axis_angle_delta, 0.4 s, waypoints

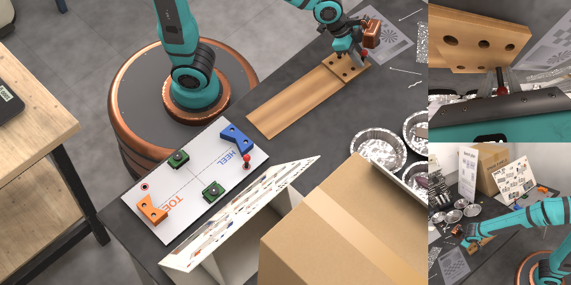R 594 157 36, 60 6 -80, -11 99 0, 29. Camera 861 -1051 1528, -29 42 -86, 85 52 -4

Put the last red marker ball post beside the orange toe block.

position: 0.0 0.0 0.1; rotation: -0.04 0.11 0.99 0.5; gripper: 0.0
